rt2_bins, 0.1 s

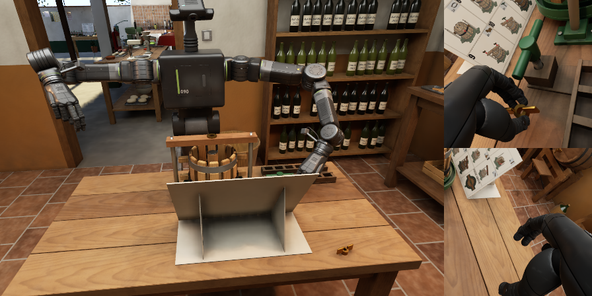R 406 -393 346, 0 -1 -100, 77 64 0, 66, tips 15 6 124, 23 87 126, 6 87 125, -10 40 66, -22 39 59. L 420 411 56, -13 -12 -98, -66 75 0, 12, tips 15 -34 124, 24 -61 125, 5 -62 125, -10 -42 57, -22 -41 52. Base. Camera 1272 27 664, -89 7 -45, 9 100 -2

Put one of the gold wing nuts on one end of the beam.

0 128 128 128 128 128 128 81 128 128 128 128 128 128 128 128 128 128 128 128 128 128 128 130 127 142 128 128 128 254 128 128 128 128 128 128 128 128 128 128 128 128 128 128 128 128 128 128
